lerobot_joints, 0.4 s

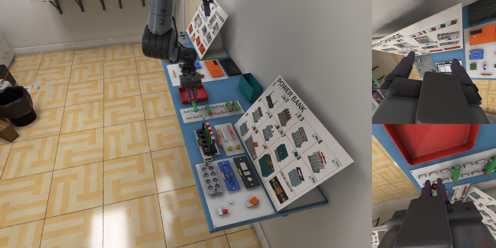R joints -15 21 -68 84 56 -70 -70, 117 -176 889, 6 -35 -93, 100 -1 7, 17. L joints -24 29 -12 125 5 -90 -8, 325 330 1114, 20 29 -93, -41 -84 -35, 94. Torso joints 757. Base. Camera -84 -1002 1622, 14 67 -73, 98 -20 0
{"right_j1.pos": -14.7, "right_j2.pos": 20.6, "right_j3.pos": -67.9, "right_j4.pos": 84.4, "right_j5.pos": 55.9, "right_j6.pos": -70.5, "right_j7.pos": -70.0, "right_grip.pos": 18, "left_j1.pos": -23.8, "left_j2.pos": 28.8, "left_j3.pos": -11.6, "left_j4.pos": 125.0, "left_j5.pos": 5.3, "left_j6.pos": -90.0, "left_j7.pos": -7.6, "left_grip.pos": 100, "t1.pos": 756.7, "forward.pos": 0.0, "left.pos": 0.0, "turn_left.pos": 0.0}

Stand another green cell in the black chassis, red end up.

{"right_j1.pos": -35.7, "right_j2.pos": 44.0, "right_j3.pos": -54.5, "right_j4.pos": 116.4, "right_j5.pos": 36.0, "right_j6.pos": -47.2, "right_j7.pos": -46.0, "right_grip.pos": 0, "left_j1.pos": -23.7, "left_j2.pos": 28.9, "left_j3.pos": -11.6, "left_j4.pos": 125.0, "left_j5.pos": 5.3, "left_j6.pos": -90.1, "left_j7.pos": -7.5, "left_grip.pos": 100, "t1.pos": 756.7, "forward.pos": 0.0, "left.pos": 0.0, "turn_left.pos": 0.0}
